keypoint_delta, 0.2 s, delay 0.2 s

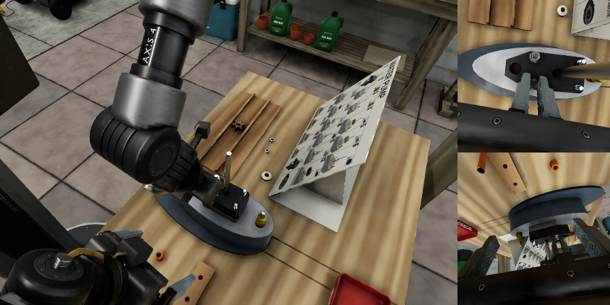R -88 476 160, 35 81 47, -80 0 60, 110. L -20 522 327, 26 90 35, 81 0 -59, 12. Base. Camera 1468, 4 77 63, 100 -5 0

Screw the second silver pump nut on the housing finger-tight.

R500500500 L489501512509500478538500473 B500500500
